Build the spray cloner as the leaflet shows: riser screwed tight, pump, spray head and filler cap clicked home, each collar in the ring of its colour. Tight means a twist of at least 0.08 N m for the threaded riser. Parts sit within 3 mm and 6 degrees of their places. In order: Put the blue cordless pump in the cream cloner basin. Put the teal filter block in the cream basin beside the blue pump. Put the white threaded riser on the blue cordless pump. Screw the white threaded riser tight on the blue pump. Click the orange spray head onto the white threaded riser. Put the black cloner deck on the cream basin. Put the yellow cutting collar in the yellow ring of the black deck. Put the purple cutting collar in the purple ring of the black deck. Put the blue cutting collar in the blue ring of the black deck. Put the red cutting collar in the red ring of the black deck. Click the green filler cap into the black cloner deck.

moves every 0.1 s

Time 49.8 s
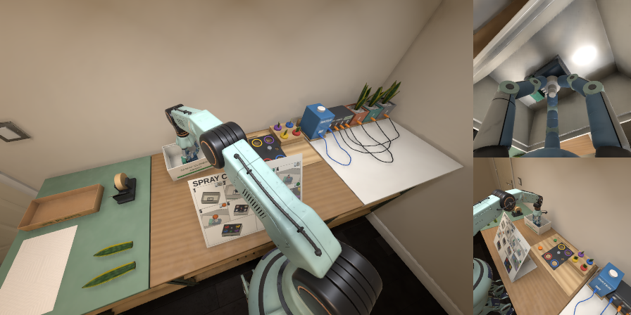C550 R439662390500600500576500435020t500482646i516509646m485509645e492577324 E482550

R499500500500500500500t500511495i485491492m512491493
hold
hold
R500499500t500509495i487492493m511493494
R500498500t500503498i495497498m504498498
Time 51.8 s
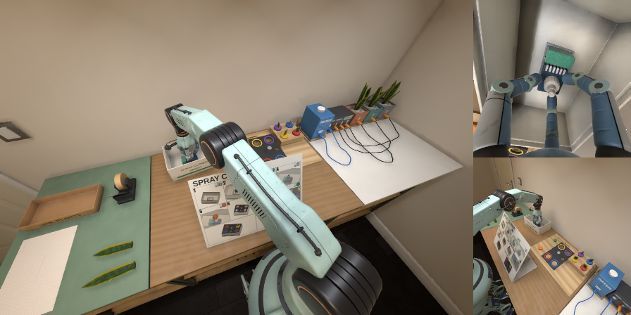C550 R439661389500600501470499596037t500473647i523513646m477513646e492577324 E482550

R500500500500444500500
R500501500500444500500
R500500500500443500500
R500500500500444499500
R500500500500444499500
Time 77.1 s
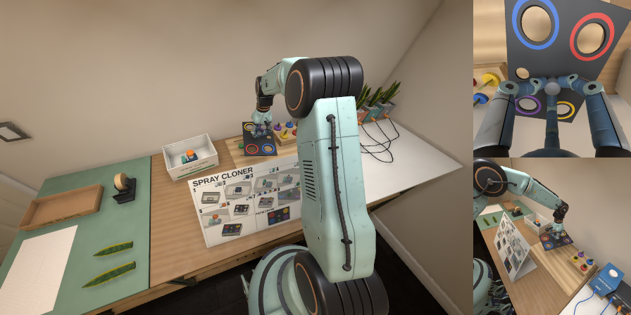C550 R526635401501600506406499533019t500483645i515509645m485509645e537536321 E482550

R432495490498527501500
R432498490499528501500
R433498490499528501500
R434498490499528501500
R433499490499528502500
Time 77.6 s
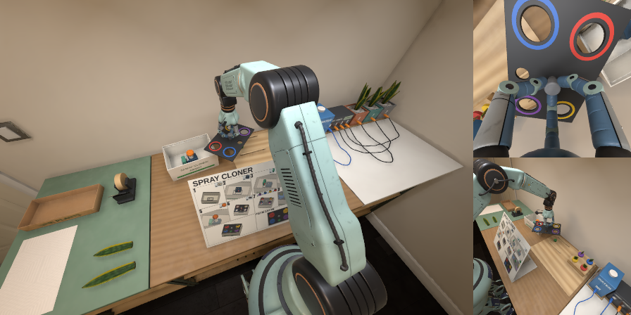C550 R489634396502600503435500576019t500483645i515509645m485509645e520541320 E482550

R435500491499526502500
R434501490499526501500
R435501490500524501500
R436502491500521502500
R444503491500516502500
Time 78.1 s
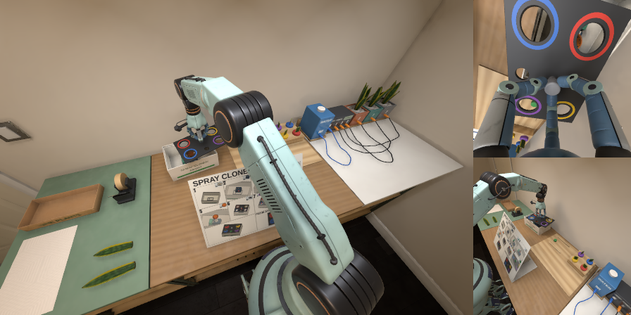C550 R453634391501600501476500597019t500483645i515508645m485509645e502556321 E482550

R453506491500512501500
R470510494500507501500
R486514498500503501500
R496509500
R500503500
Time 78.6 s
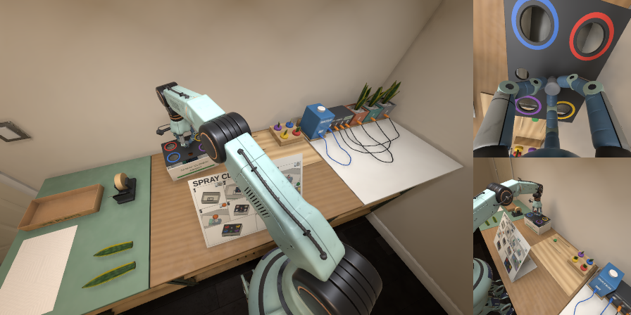C550 R439639388501600500488500599019t500483645i515508645m485509645e494568321 E482550

hold
hold
R501505502499500498500
R502509502497501497500
R501510502
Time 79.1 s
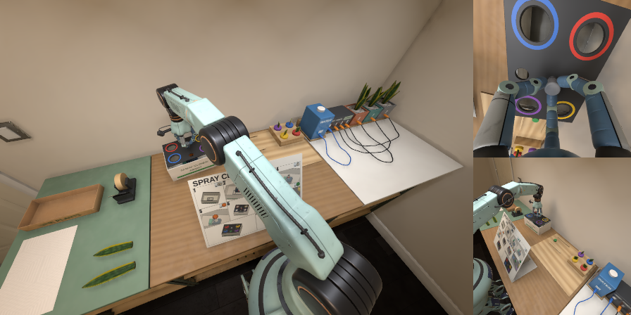C550 R439641388503600498488502599019t500483645i515508645m485509645e493572323 E482550

R500507501
R500505500
R499503501
R496502502
R495501502
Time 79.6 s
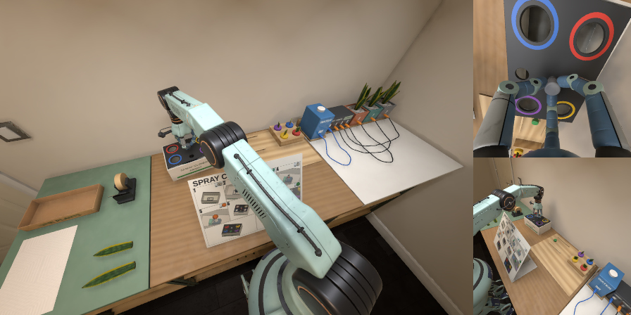C550 R439644389503600498489503599019t500483645i515508645m485509645e492577324 E482550

R496501501
R497501501
R498502501501500501500
R499503500502500502500
R500503500502500502500i473486480
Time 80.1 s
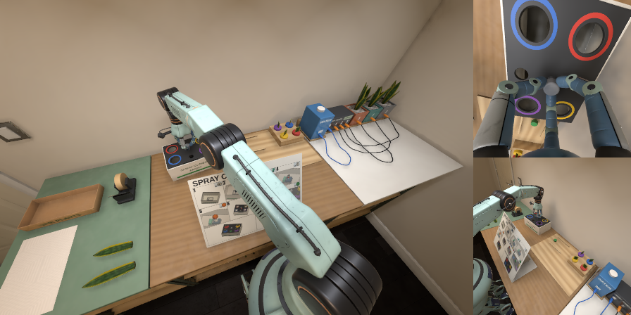C550 R438645389502600499489502599018t500482645i515507645m484508645e492576324 E482550

R501504500502500502500
R501504500501500502500
R501502500501500502500
R501501500
hold
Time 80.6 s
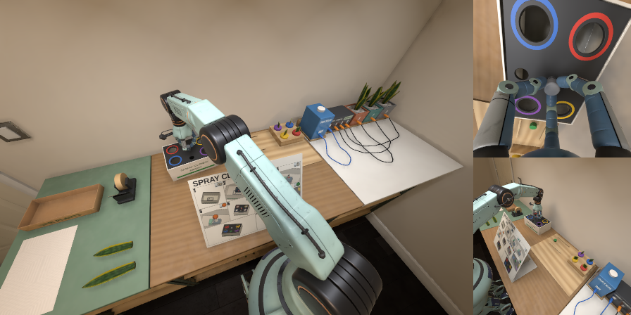C550 R438647389499600501488499599018t500483645i515508645m484508645e494570322 E482550

hold
Rt500517492i478488486m521488487
R501500500t500506497i492496496m508496496
R500499500t500499500i501500500m499500500
R500497500t500497500i502501500m497501500
R502487500500499500500t500495500i504502500m496502500
R508476501500498500500t500490500i509506500m492505500
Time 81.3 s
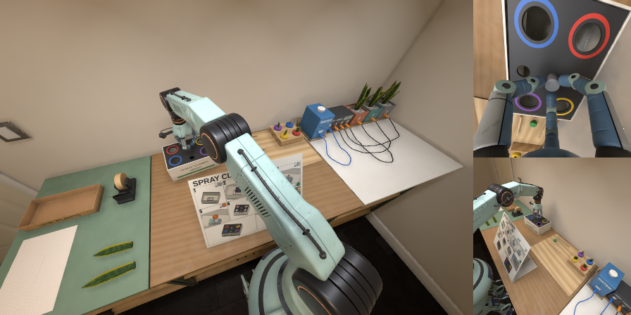C550 R439643389499600501488499599028t500478645i519510646m480510645e494569322 E482550

R525471507500496500500t500492501i509506500m493505501
R542472514500494500500i506504501
R555479518500492500500t500498501m498502501
R561488519499491499500
R562494518499490499500
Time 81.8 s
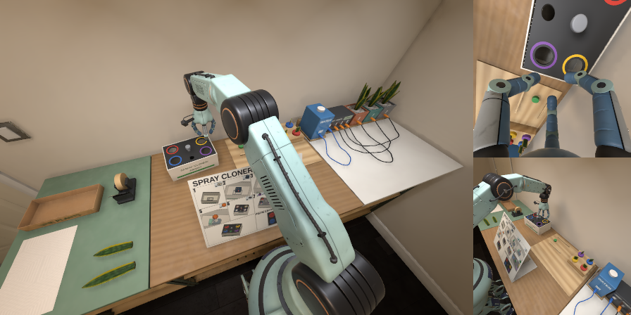C550 R466632397499600500474500597043t500470646i526515647m474515646e507554323 E482550

R561497517500489499500
R562499517500489499500
R563500517500488499500
R562501518500487500500
R562500519500487500500
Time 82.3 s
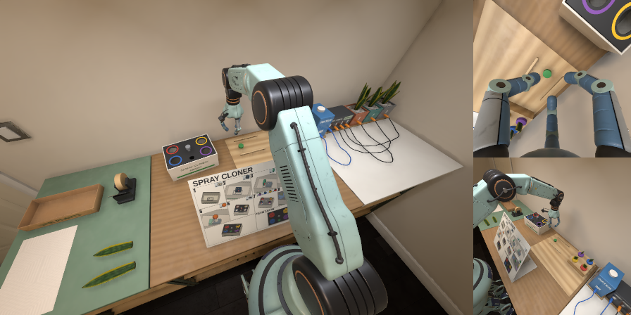C550 R500632407499600500453499588044t500470646i526515647m474515646e524548326 E482550

R562500518500487499500
R562500517501487499500
R561500519501487499500
R563500521500488499500
R563500521500488499500
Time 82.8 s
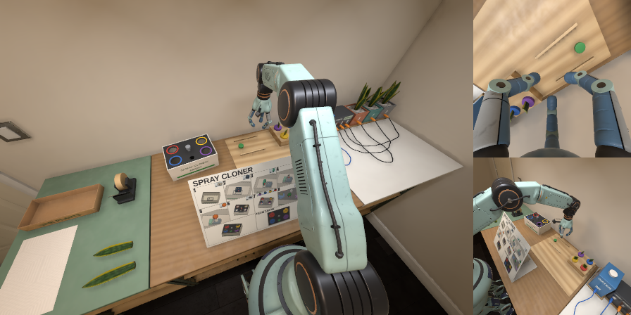C550 R534632417500600500433500574044t500470646i526515647m474515646e540551332 E482550

R562499519500489499500
R562502517500489499500
R561508517500490500500
R558518517501492500500
R550528515501493499500
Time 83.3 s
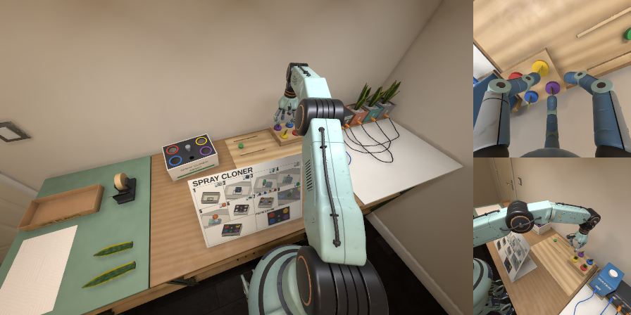C550 R567637426499600501421499561044t500470646i526515647m474515646e556567340 E482550

R533531510500495499500
R515528506500497499500
R503516502
R500505500501499500500
hold
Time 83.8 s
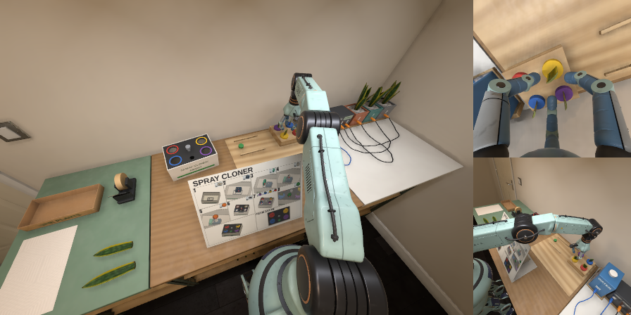C550 R573646428500600501418499557044t500470646i526515647m474515646e561579343 E482550

hold
R500508501t500494500i505503500m494503500
R499516501t500492500i507504500m493504500
R499527501t500493500
R499532501i503502500m497502500
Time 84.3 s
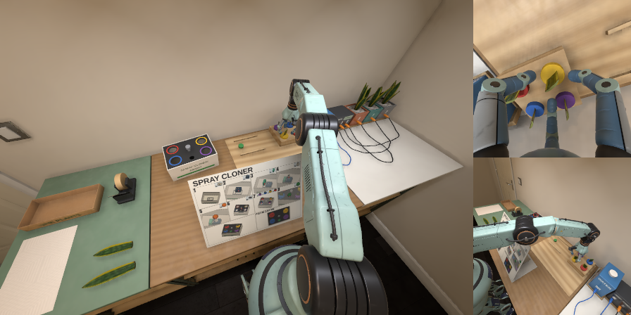C550 R573655429500600501418500557058t500463646i533519647m468518647e561581344 E482550

R499528500
R499520499
R499509500
hold
R500500500
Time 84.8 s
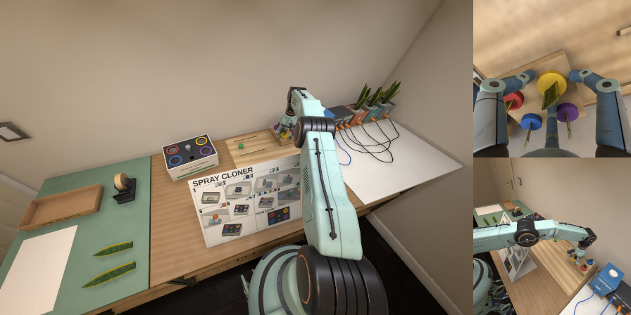C550 R572662429500600501418499557059t500462646i533519647m467519647e561584344 E482550

hold
hold
R500501500t500506500i495497500m504498500
R500502500t500510500
Rt500505500m504498500
Rt500504500i495497500m504498500
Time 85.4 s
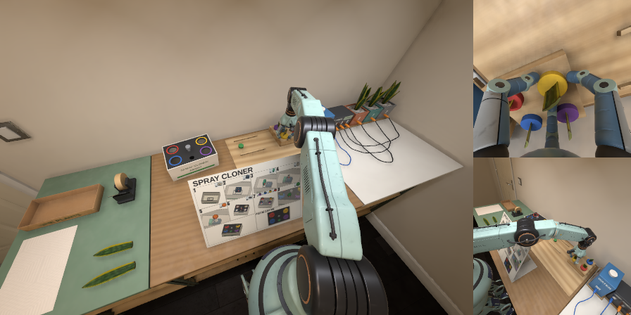C550 R573662429500600501418499557049t500470647i529517647m471517646e561584344 E482550

R500501500m504498500
Ri498499500m502499500
Rt500507498i491495497m509495497
R500499500t500513495i484491493m516491493
R500490499t500514494i483490492m517490492
R499477499t500510496i488493495m512493495
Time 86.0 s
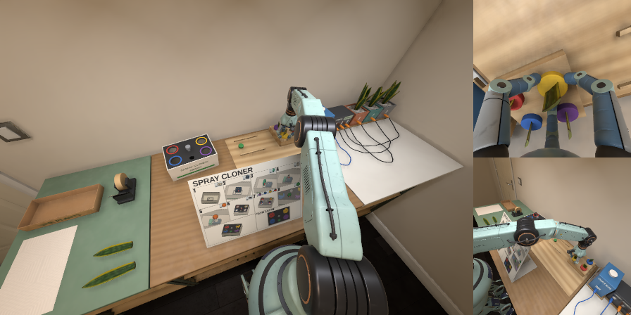C550 R572661428500600501418499557042t500472646i525514646m474515646e561582344 E482550

R497460499500501500500t500510496i487493495m513492495
R493449499500502500500t500512496i485492494m515491494
R478451496500503500500i485491494m516490494
R461458494500503500500m516490493
R448472491500504501500
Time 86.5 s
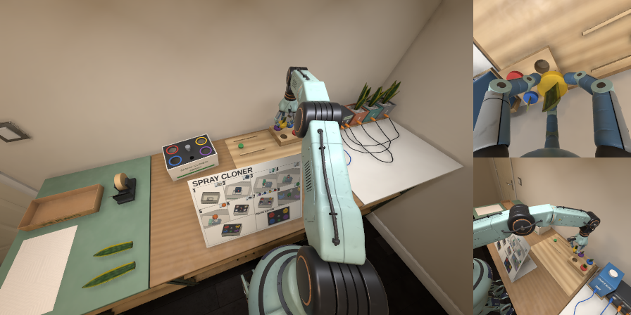C550 R563637427500600502420499560042t500472646i525514646m474515646e555568340 E482550

R443486489500504501500
R440493488500505501500
R438496486501505501500
R437498486501505501500
R437500486501505501500
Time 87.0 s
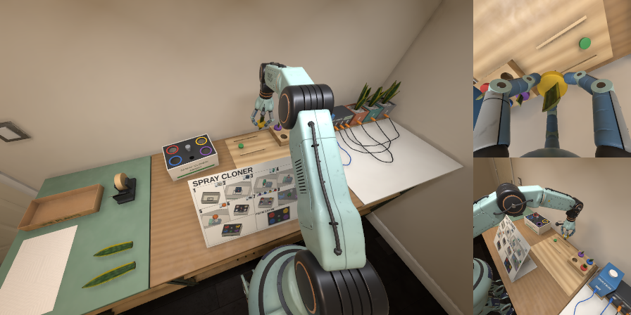C550 R530633420499600503426497567042t500472646i525514646m474515646e540554334 E482550

R438501487500506502500
R440500487500506502500
R439499488501506501500i485492494m515491494
R439499489501505501500
R439500489501505501500
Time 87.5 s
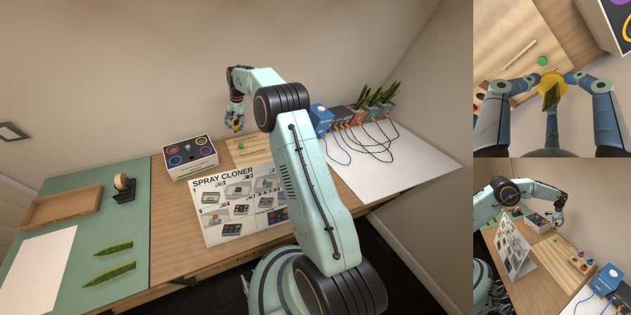C550 R497633413498600505433495574042t500472646i525514646m474515646e524553330 E482550

R438501490501505501500
R438502490501504501500
R440502490501504501500
R443503490501504501500
R447506490500503501500
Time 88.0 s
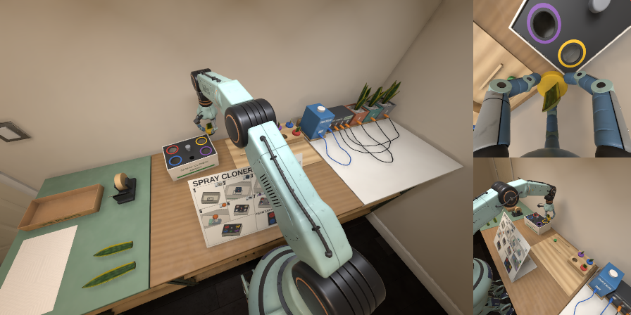C550 R463633408497600507440493580042t500472646i525514646m474515646e507564328 E482550

R464511493
R481515497500501501500
R494511499
hold
hold
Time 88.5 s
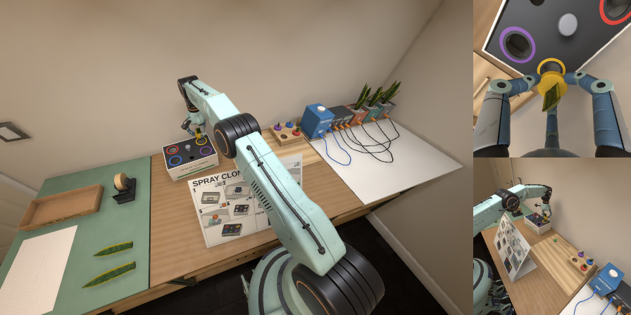C550 R452639406497600506442493581042t500472646i525514646m474515646e501573329 E482550

hold
R500506501500498500500
R501511500500497500500
R501516500500498500500i486493495
R501516499
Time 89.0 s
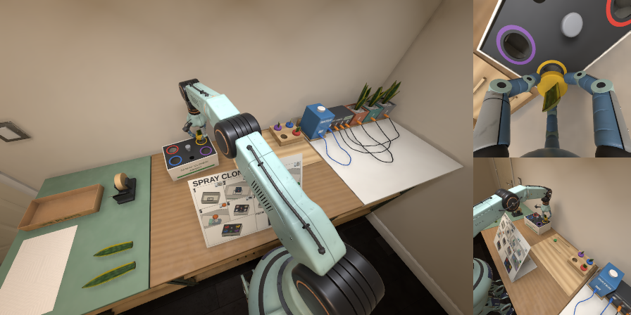C550 R453643406496600506439493579042t500472646i525514646m474515646e501573329 E482550

R500516499
R500512500500500500500
R500509500
R500506500
R500505500
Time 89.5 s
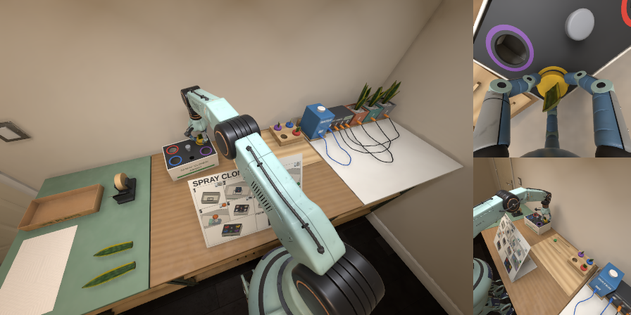C550 R453649405497600506439493579042t500472646i525514646m474515646e501574329 E482550

R500503500
hold
hold
Rt500505498i493496497m507495497
R499500500t500499500i500499500m500499500
Rt500498500i502501500m498501500
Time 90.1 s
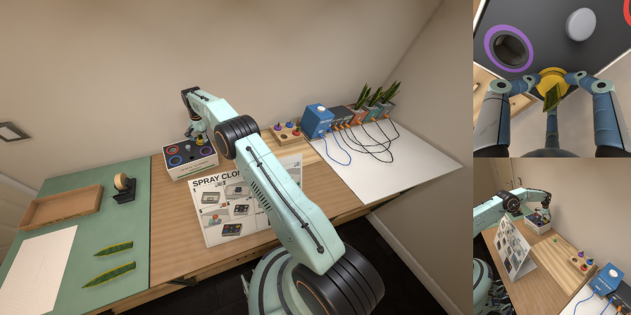C550 R453649405497600506439493579043t500472646i526515646m473516646e501575329 E482550

R499497501t500496500i503502500m497502500
R499487501t500489500i509505500m492505500
R501476501t500489500
R511464504500501500500
R524458509499502499500
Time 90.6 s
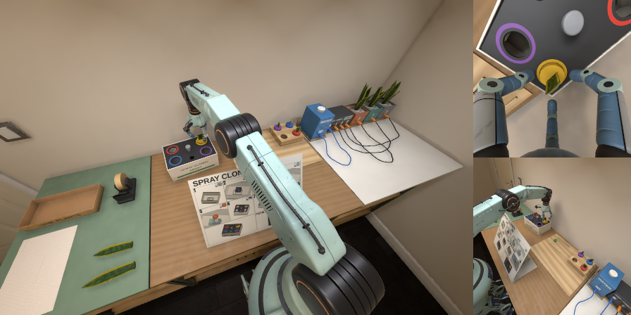C550 R454639406497600506440493580064t500460646i535520646m465520646e502572329 E482550

R542472515499505499500
R557490519499507499500
R563502520498509499500
R563507521498510499500
R561514523499511499500t500500501
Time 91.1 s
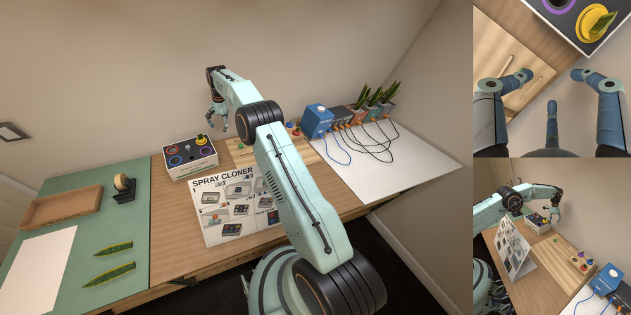C550 R483634416499600504451496587066t500459646i535520646m465521646e516566334 E482550

R560519523499511499500
R557520522499509499500
R552519520499508499500
R542516516499506500500
R528511510500503500500
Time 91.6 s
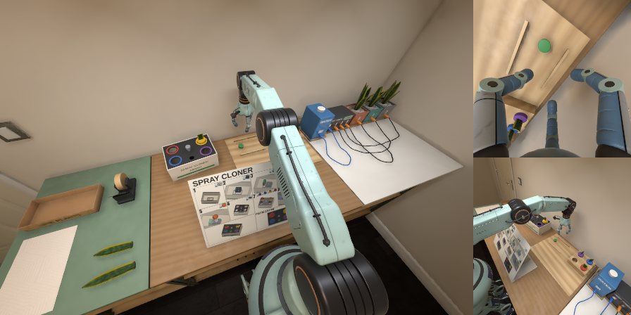C550 R512643427500600502466498594066t500459647i535520646m465521646e530577341 E482550

R514505504
R504501501
hold
hold
B500499500
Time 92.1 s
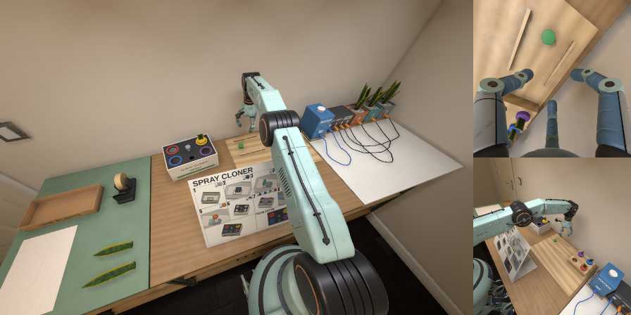C550 R516645428500600502467498594066t500459647i535520646m465521646e532578342 E482550

B500495500
B500490500
B501484500
B501479500
B501474500
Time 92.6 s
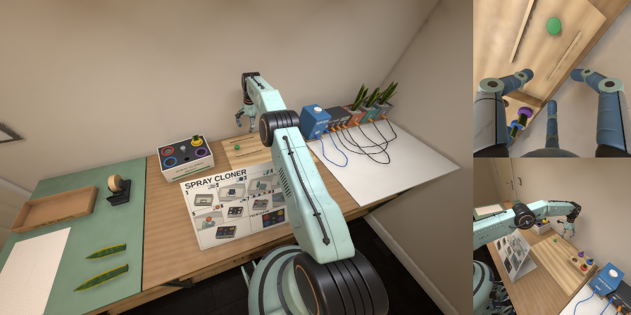C550 R516645428500600502467498594066t500459647i535520646m465521646e531578342 E482550

B501471500
B502468500
B502466500
B501465500
B501464500
